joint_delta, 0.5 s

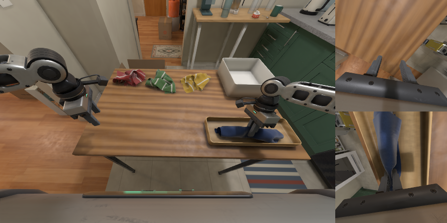R joints 67 70 -89 101 89 -89 -58, 324 -359 889, -36 0 -93, 93 -1 -36, 8. L joints 90 71 -98 126 85 -84 -15, 345 271 983, 0 0 -100, -95 -32 0, 50. Torso joints 475. Base. Head 0 54. Camera 113 0 1338, 58 0 -81, 0 -100 0

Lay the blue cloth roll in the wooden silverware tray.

R510436466402554435467499 L499500500500499501500500
